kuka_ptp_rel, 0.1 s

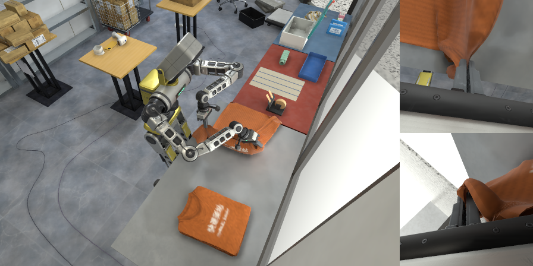R joints 65 17 -65 84 -150 66 158, 630 -16 208, 73 21 -65, -69 19 -70, 3. L joints 96 16 -94 130 -102 82 116, 284 -14 204, 20 -13 -97, -1 -99 13, 2. Torso joints 433. Base. Camera 657 -901 1391, -26 55 -80, 90 43 1

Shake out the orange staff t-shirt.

R: PTP_REL {A1 -0.90, A2 1.02, A3 0.00, A4 0.27, A5 -0.09, A6 -0.23, A7 0.11}
R: GRIP(4.9)
L: PTP_REL {A1 -1.13, A2 -1.38, A3 -1.04, A4 -1.10, A5 -1.91, A6 -0.72, A7 0.85}
L: GRIP(0.0)
